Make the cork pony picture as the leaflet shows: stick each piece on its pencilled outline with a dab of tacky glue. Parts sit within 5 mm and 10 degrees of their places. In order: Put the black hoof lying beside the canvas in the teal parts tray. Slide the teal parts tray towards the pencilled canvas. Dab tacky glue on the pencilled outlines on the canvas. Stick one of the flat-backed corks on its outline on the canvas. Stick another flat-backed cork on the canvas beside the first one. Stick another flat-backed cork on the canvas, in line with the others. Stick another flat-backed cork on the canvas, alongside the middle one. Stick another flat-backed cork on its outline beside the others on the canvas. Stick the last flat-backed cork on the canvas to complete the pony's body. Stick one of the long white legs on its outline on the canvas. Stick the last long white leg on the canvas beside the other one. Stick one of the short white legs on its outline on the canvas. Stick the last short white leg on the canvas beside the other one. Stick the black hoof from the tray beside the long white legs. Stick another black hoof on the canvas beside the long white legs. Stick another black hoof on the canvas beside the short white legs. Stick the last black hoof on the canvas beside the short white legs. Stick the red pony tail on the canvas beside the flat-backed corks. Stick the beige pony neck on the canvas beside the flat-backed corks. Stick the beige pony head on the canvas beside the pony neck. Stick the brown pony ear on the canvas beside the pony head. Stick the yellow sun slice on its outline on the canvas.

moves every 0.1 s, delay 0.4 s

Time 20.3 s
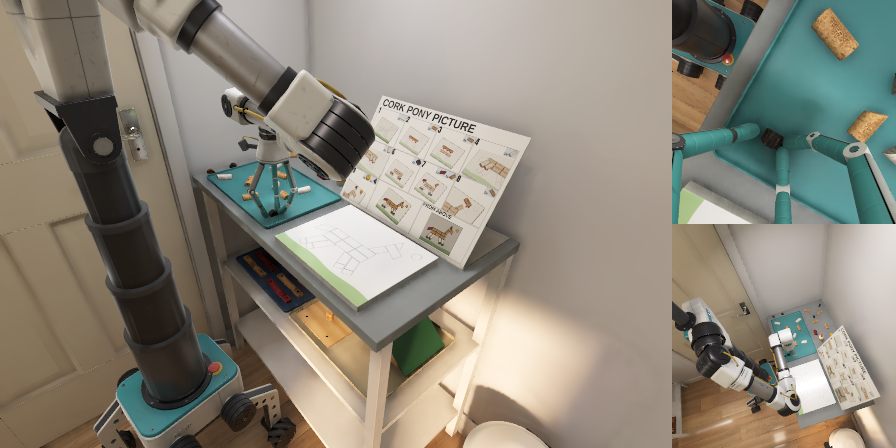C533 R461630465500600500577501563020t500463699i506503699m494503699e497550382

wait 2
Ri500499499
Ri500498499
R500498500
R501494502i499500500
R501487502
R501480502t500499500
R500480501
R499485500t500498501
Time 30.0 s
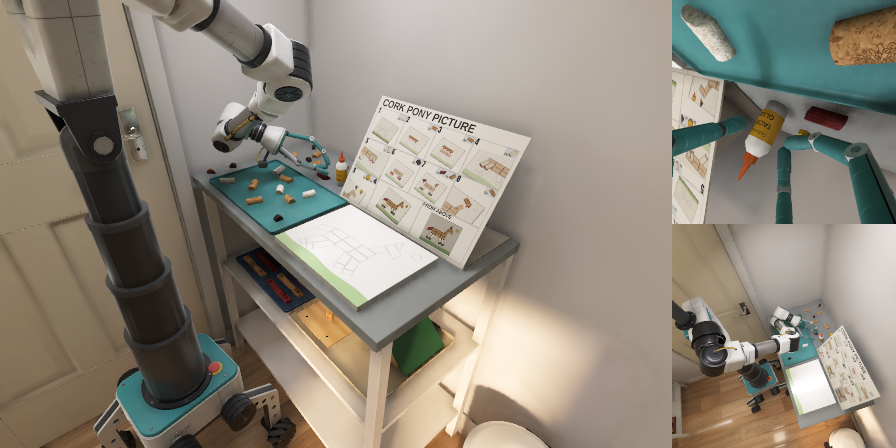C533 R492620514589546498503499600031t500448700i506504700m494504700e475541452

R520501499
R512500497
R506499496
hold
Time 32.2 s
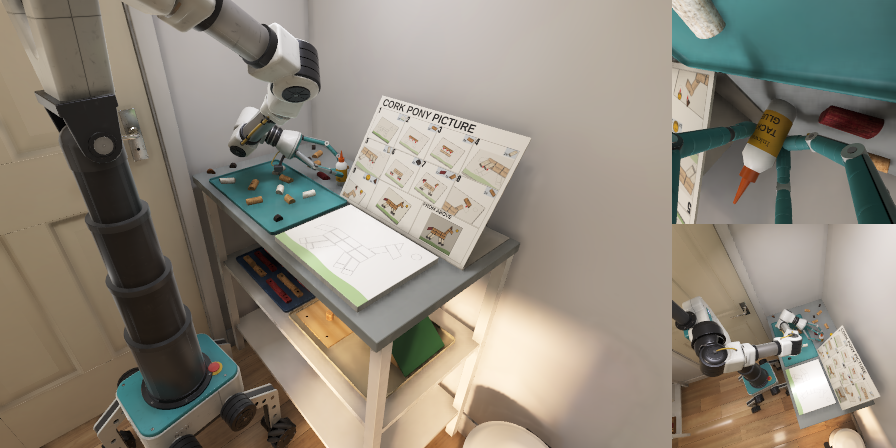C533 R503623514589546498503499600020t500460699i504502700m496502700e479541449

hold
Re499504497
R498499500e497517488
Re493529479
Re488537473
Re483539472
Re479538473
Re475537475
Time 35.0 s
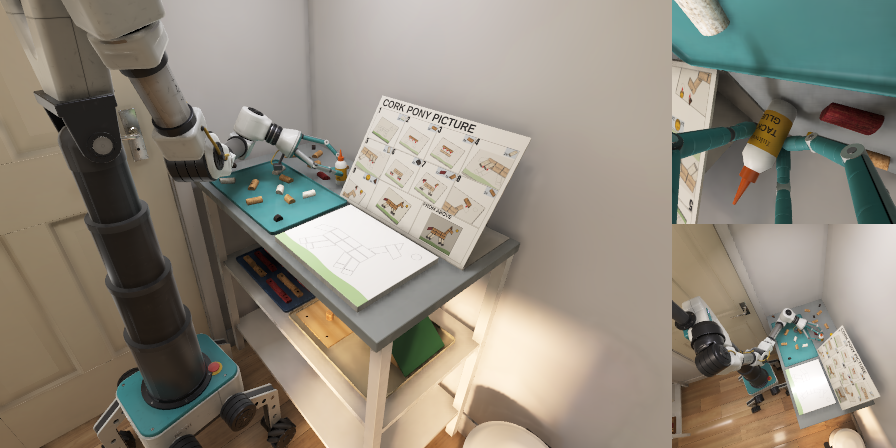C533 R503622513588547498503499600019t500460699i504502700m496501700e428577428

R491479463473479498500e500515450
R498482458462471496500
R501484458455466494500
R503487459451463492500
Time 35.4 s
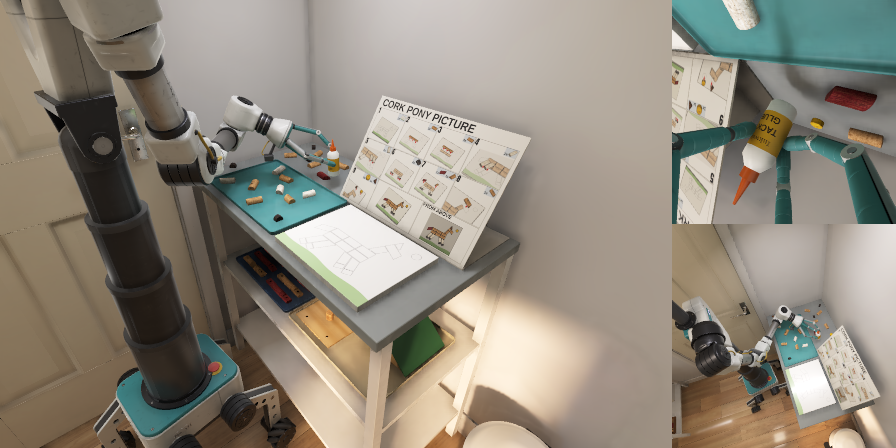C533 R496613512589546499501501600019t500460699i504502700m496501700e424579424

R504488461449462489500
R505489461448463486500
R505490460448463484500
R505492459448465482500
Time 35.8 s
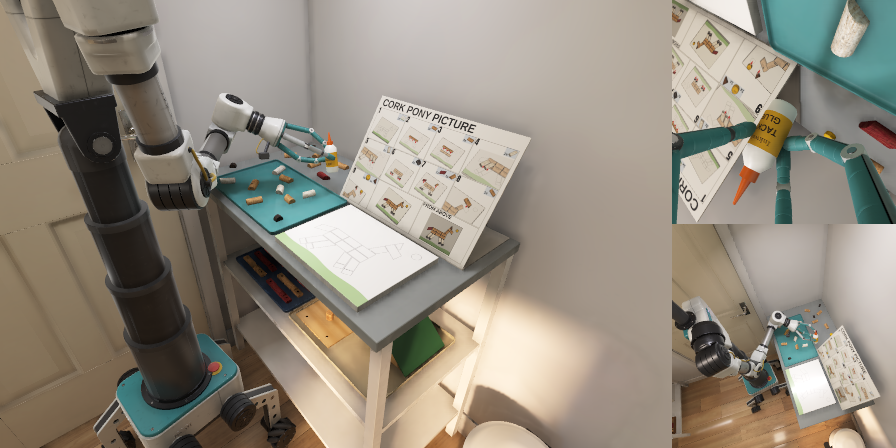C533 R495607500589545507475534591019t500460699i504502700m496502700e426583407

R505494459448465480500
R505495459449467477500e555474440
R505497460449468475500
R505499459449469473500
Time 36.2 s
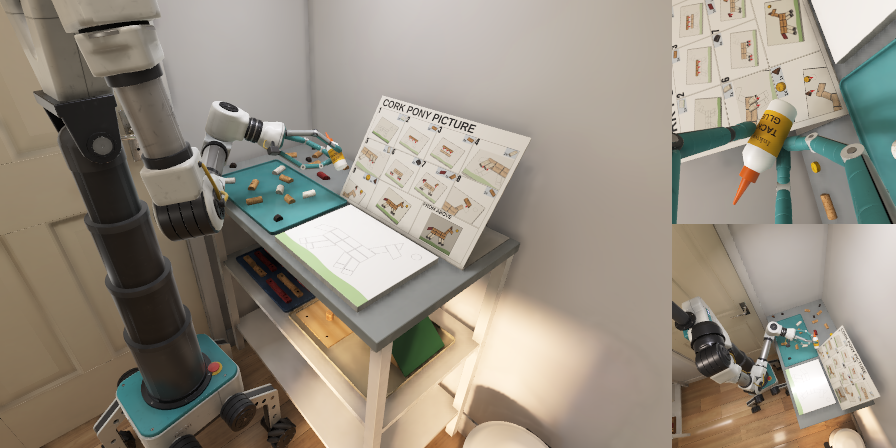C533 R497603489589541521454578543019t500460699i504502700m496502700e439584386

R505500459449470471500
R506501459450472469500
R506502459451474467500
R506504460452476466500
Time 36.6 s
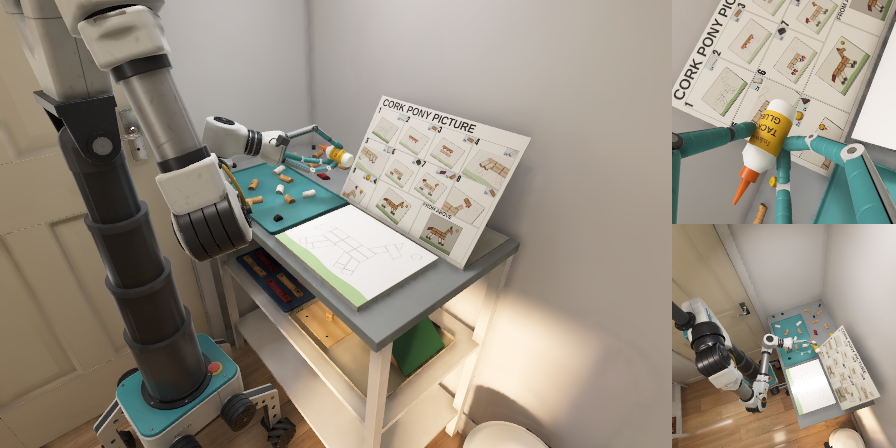C533 R499602476588534534476592470019t500460699i504502700m496502700e459574363

R505505460454478465500m520489490
R505506459459481468500
R506508459466485472500
R506511462476490479500
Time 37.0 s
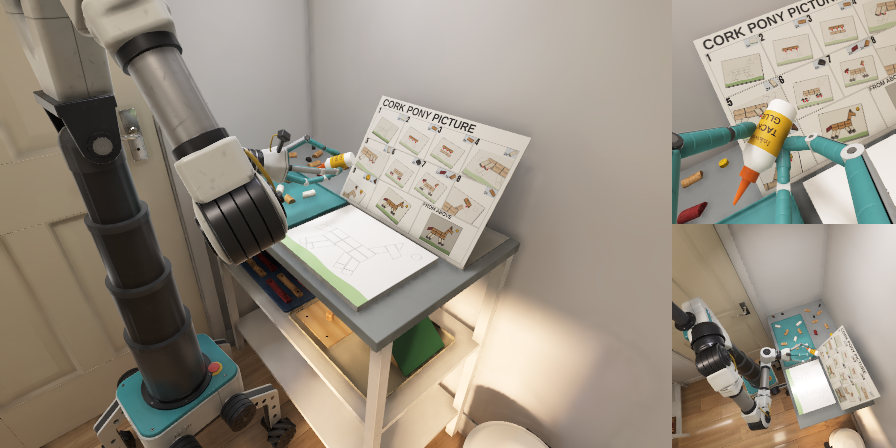C533 R501602465586527544514569429019t500460699i504502700m496502700e470565352

R504514468485494486500
R502514479492497493500
R500512489
hold
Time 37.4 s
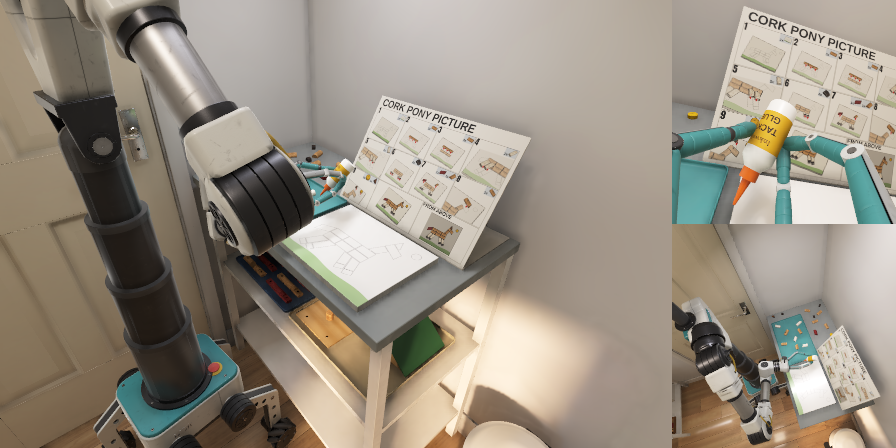C533 R503604453583519552549519415019t500460699i504502700m496502700e478553342

R499503500
hold
hold
hold
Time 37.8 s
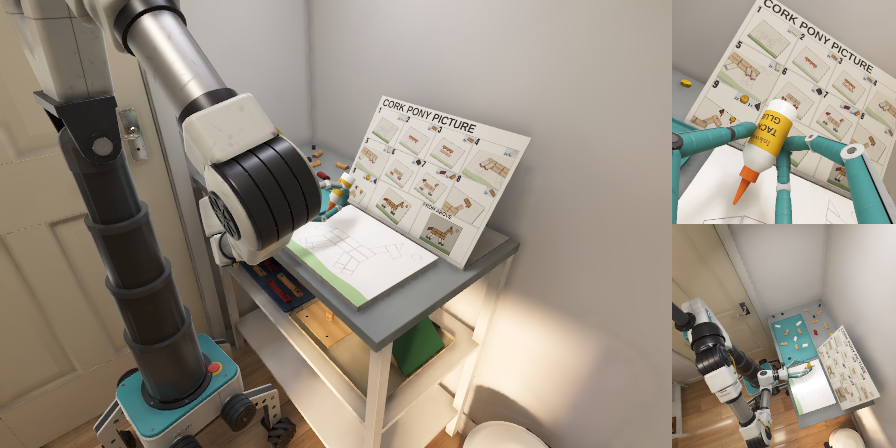C533 R504609445583516554555501416019t500460699i504502700m496502700e479549339

hold
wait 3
R500514501e500505506
R500528502
R500529502
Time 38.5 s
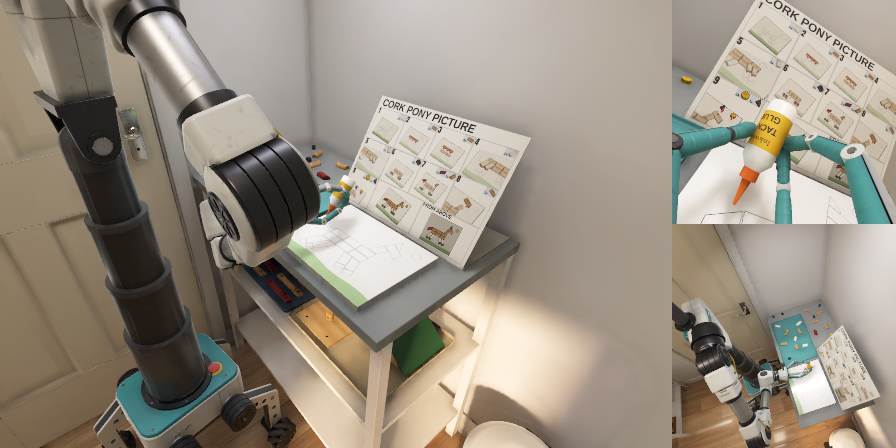C533 R504610445583516554555501416019t500460699i504502700m496502700e479550339

R500517501
R500499500
R504488496
R516487486
R528492477
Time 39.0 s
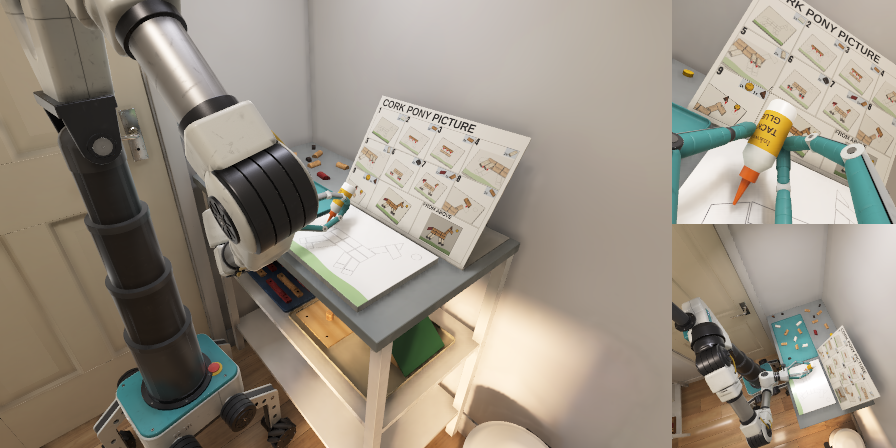C533 R504616445583516554555501416019t500460699i504502700m496502700e478552341

R526502478
R517510486
R506511495
R500506499
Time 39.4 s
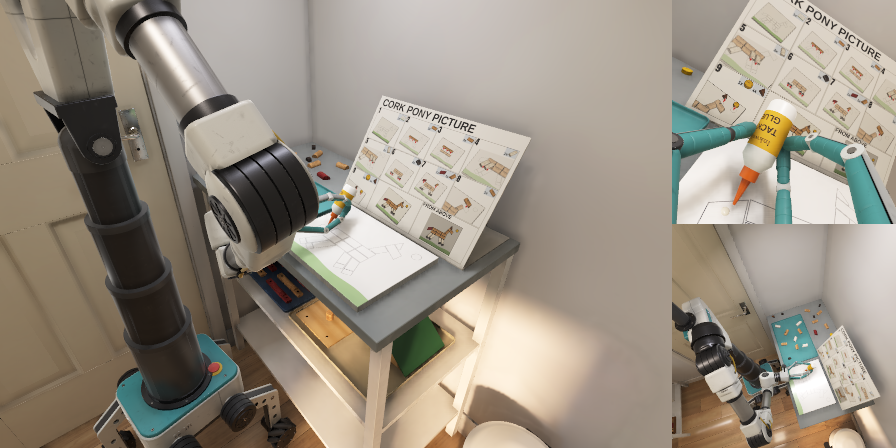C533 R506615444583516554554501416019t500460699i504502700m496501700e479551340

R498495500
R496487498
R489486493
R483491488
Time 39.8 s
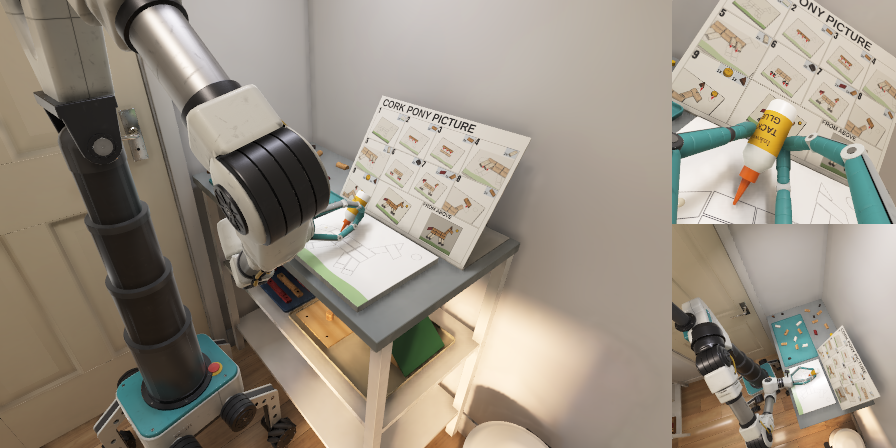C533 R513617438582516554555501416019t500460699i504502700m496502700e481547338

R484503489
R490511493
R495512498
R497506500
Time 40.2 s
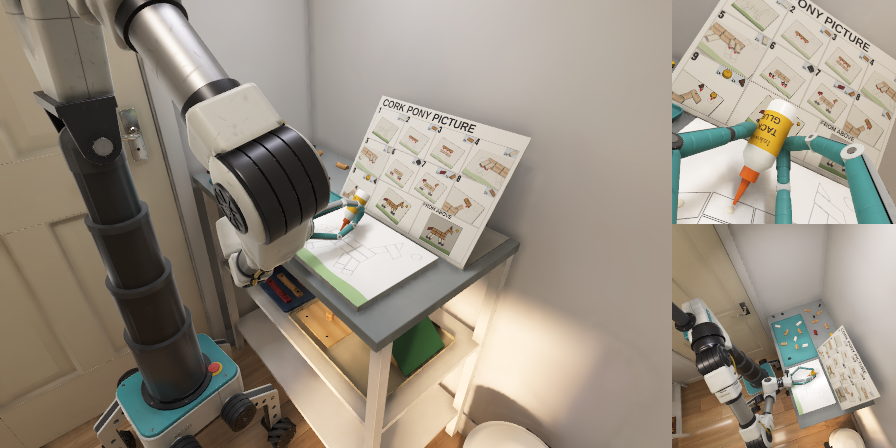C533 R512615437583516554555501416019t500460699i504502700m496502700e481545336

R496495499
R492487499
R479487496
R467492495
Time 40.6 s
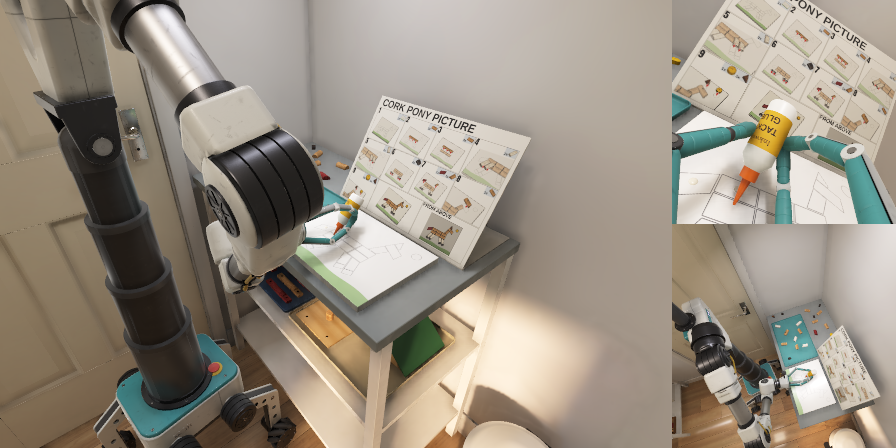C533 R509617435583516554555501416019t500460699i504502700m496502700e480547336

R468503495e491509501
R479511497
R491511499
R497506500
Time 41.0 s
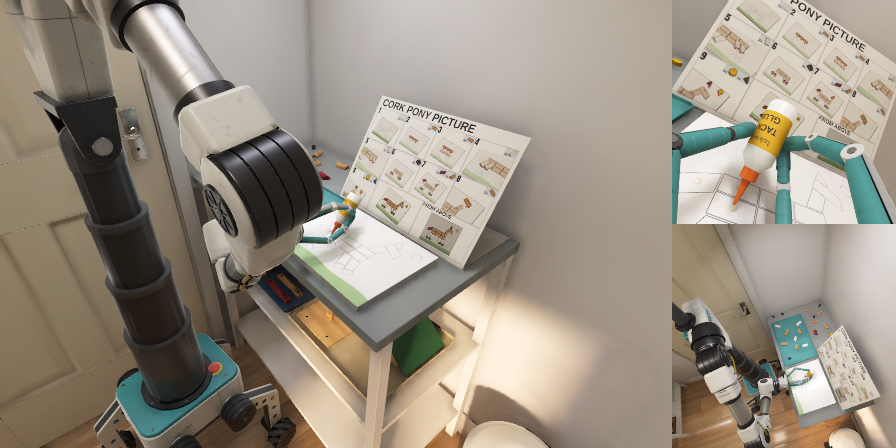C533 R505615434583516554555501416019t500460699i504502700m496502700e479546335

R496495500
R493487499
R483486497
R474491495
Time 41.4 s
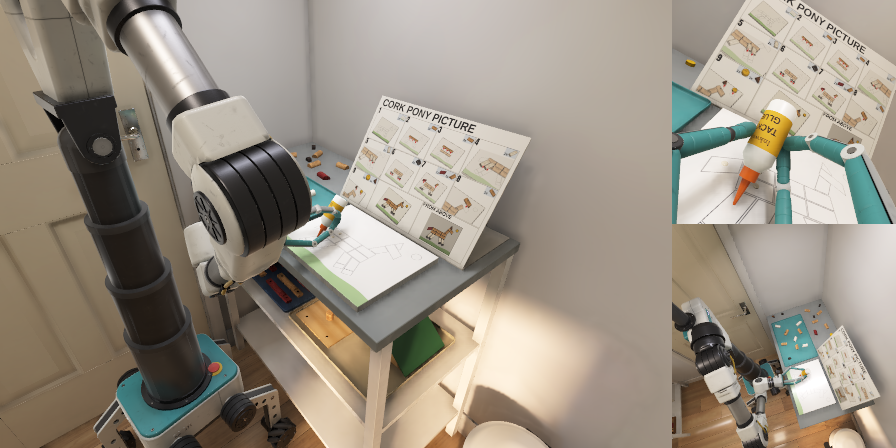C533 R499617433583516554555501416019t500460699i504502700m496502700e477549336

R476502495
R484511497
R494511499
R498506500
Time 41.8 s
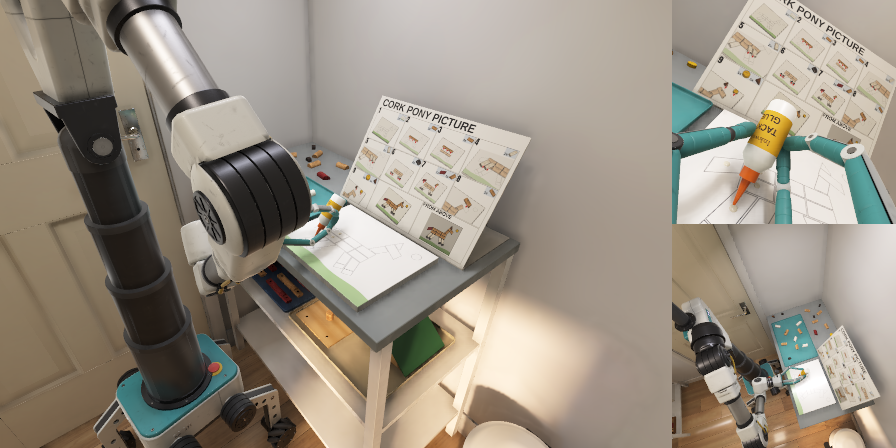C533 R496615432583516554555501416019t500460699i504502700m496502700e476549335

R500495499
R501487497
R508486490
R513492483
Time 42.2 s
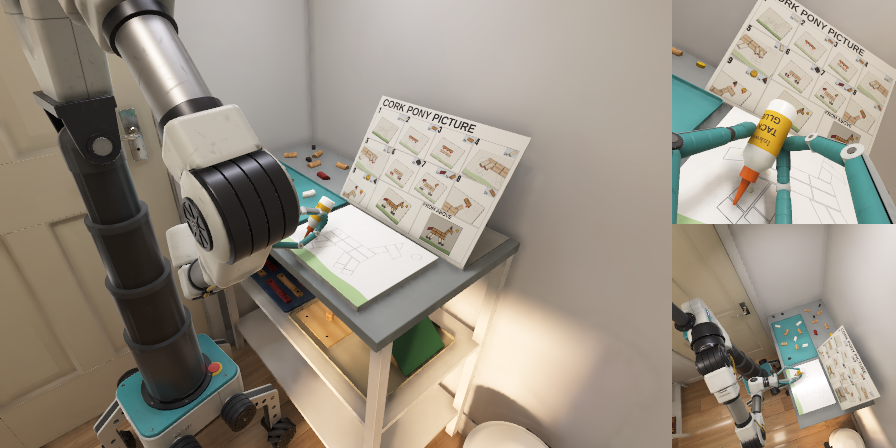C533 R491617431583516554555501416019t500460699i504502700m496502700e474551335

R512502485
R507511490
R502511497
R500506500
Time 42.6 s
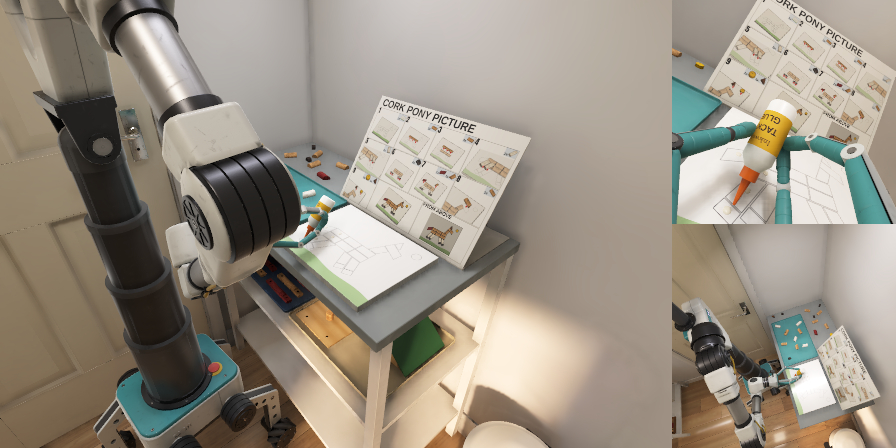C533 R493615430583516554555501416019t500460699i504502700m496502700e475548333

R501495501
R504487502
R515486504
R523492506
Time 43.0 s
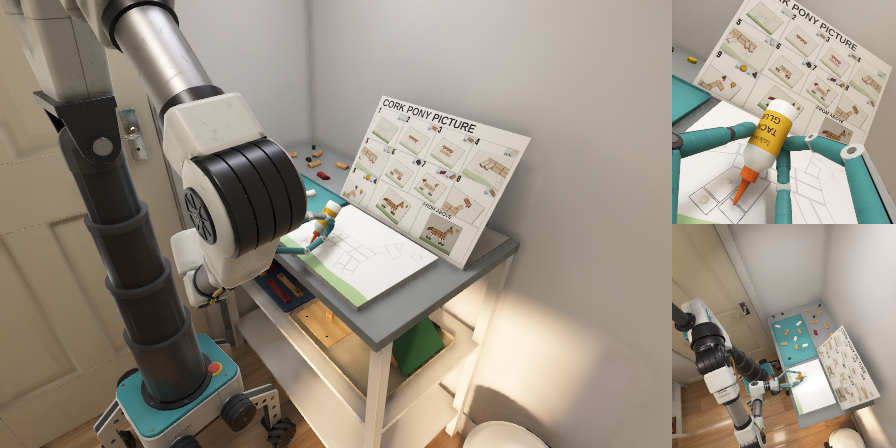C533 R495617426582516554555501416019t500460699i504502700m496502700e476547333

R522502506
R513511504
R505511502
hold
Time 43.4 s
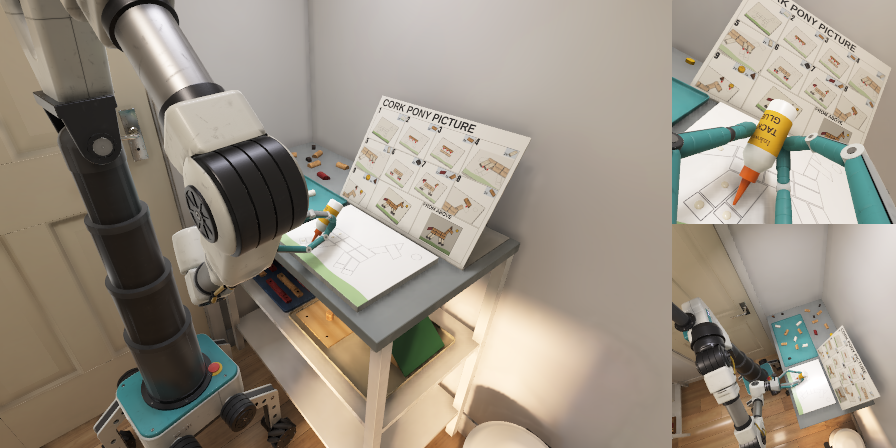C533 R498615427583516554554501416019t500460699i504502700m496502700e478545332

R501495500
R505487499
R514484498
R523487497
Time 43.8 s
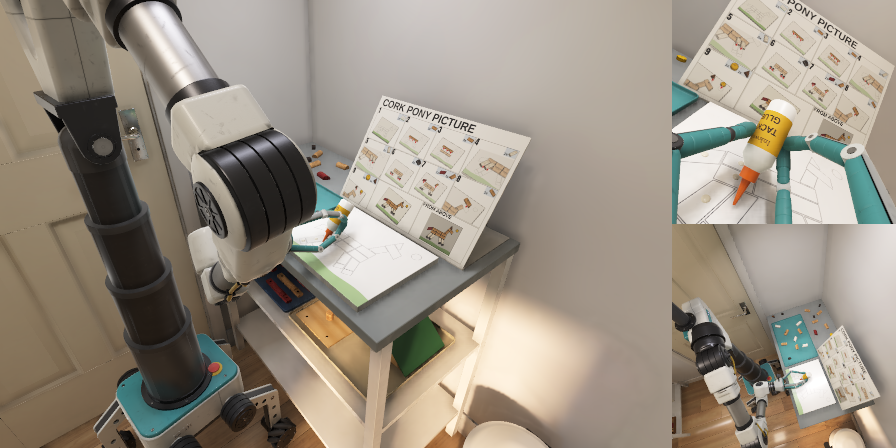C533 R502617428583516554555501416019t500460699i504502700m496502700e478545333

R531494495
R534500494
R526502495
hold
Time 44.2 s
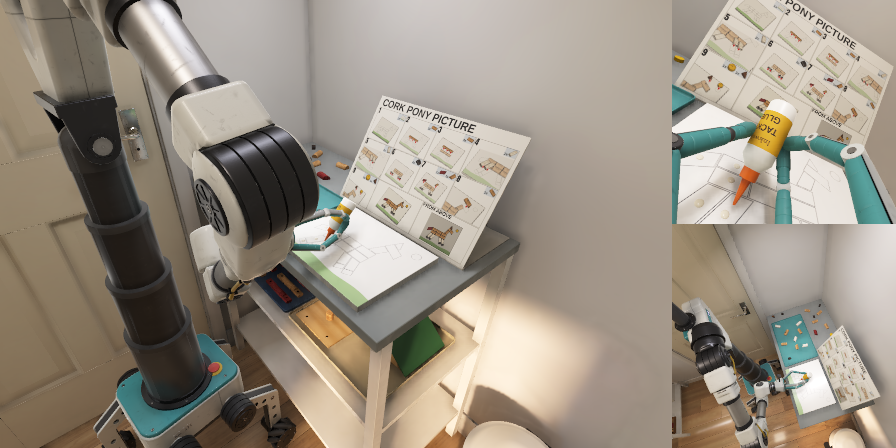C533 R505614428583516554555501416019t500460699i504502700m496502700e480542332

hold
hold
hold
R499506501e502503504
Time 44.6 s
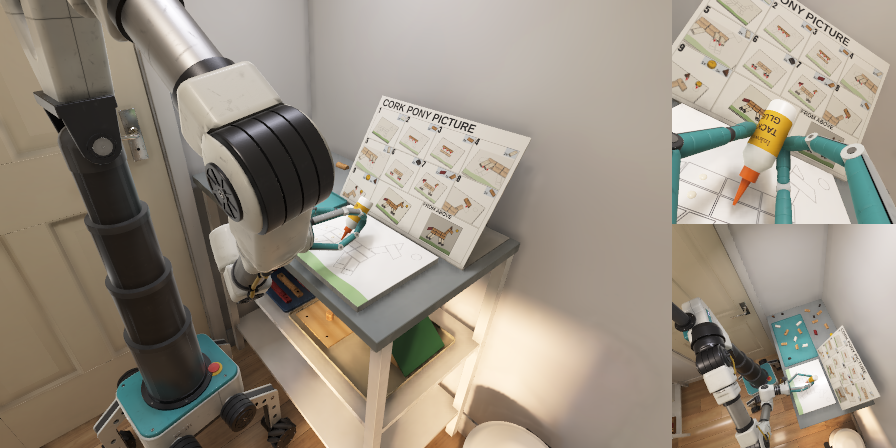C533 R515614426583516554555501416019t500460699i504502700m496502700e483538332

R499512501
R499512501
hold
R500495501
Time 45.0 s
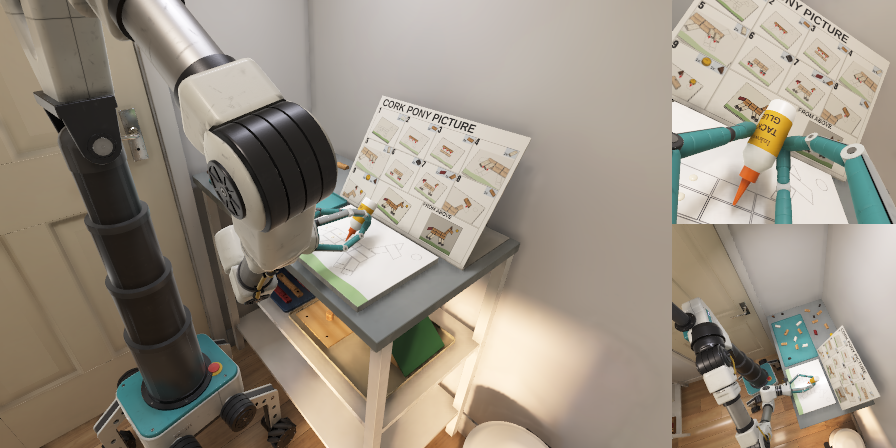C533 R516615426583516554555501416019t500460699i504502700m496502700e483538332

R502487503
R509486508
R514492512
R512502511
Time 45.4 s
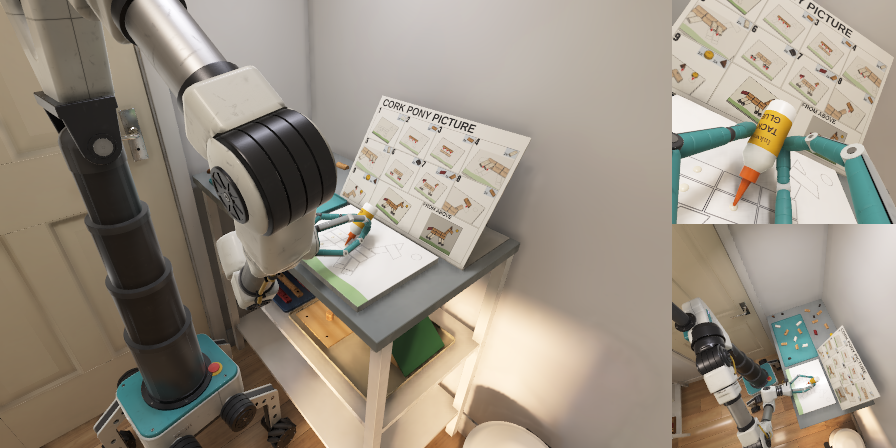C533 R516618426583516554555501416019t500460699i504502700m496502700e483540333

R507511507
R502511503
R500506501
R500495499
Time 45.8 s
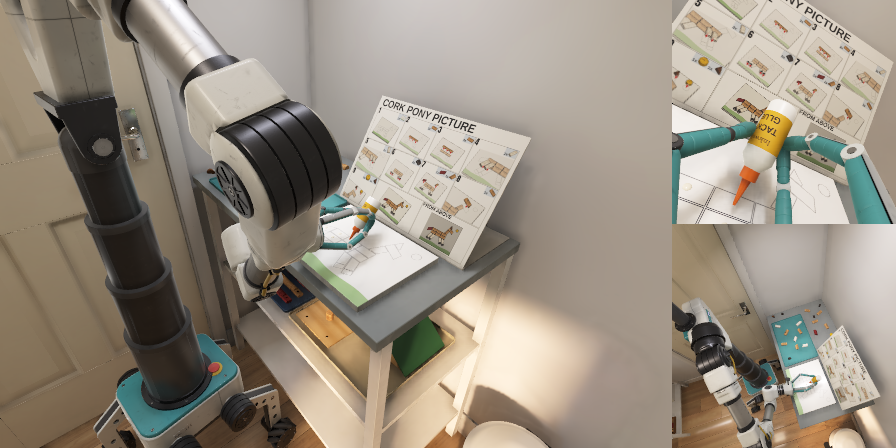C533 R519615428583516554555501416019t500460699i504502700m496502700e484538333

R503486495
R513486481
R523491469
R522502471
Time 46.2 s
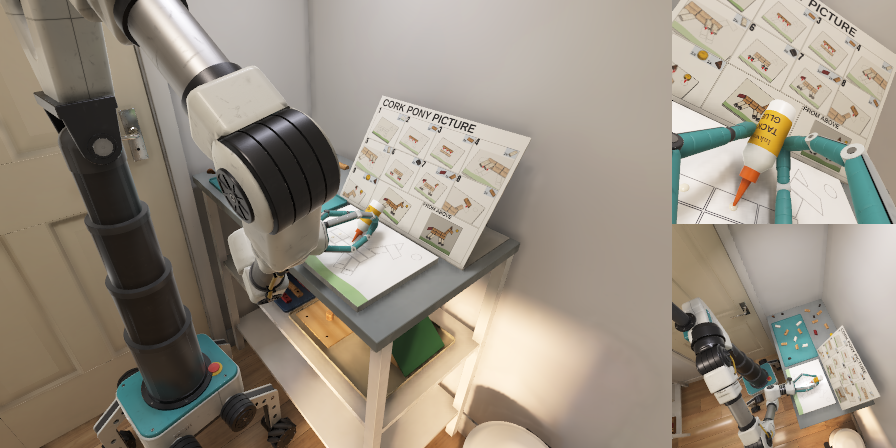C533 R520618430583516554555501416019t500460699i504502700m496502700e484541335

R514510481
R504511493
R500506498
R497495500
